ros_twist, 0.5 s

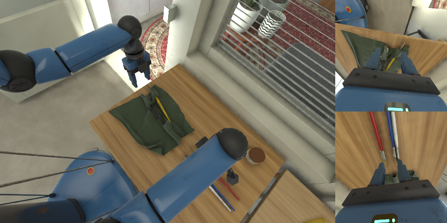R 500 -221 83, 0 9 -100, -100 0 0, 36. L 528 162 88, 0 -18 -98, 100 0 0, 55. Base. Camera 293 -200 679, 35 27 -90, 76 -65 9

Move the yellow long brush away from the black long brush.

right_twist: {linear: {x: 0.019, y: 0.159, z: -0.008}, angular: {x: 0.12, y: 0.00, z: 0.00}}
right_gripper: {position: 0.039}
left_twist: {linear: {x: -0.017, y: -0.005, z: -0.021}, angular: {x: -0.04, y: -0.01, z: 0.00}}
left_gripper: {position: 0.059}
cmd_vel: {linear: {x: 0.000, y: 0.000}, angular: {z: 0.000}}
